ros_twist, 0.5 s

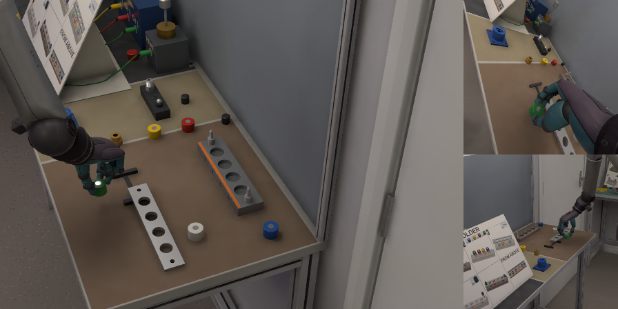R 467 14 67, 0 0 -100, 70 71 0, 23, tips 15 27 125, 25 64 126, 6 65 125, -10 40 63, -21 39 57. Base. Camera 391 -1077 1021, 24 73 -64, 95 -30 1

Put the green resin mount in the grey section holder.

twist: {linear: {x: 0.001, y: 0.000, z: 0.008}, angular: {x: 0.00, y: 0.00, z: 0.00}}
gripper: {position: 0.008}
thumb: {thumb_x: 0.000, thumb_y: 0.000, thumb_z: 0.000}
index: {index_x: -0.001, index_y: -0.002, index_z: -0.002}
middle: {middle_x: 0.000, middle_y: 0.000, middle_z: 0.000}
ring: {ring_x: 0.000, ring_y: 0.001, ring_z: -0.008}
little: {little_x: -0.001, little_y: 0.001, little_z: -0.005}
cmd_vel: {linear: {x: 0.000, y: 0.000}, angular: {z: 0.000}}
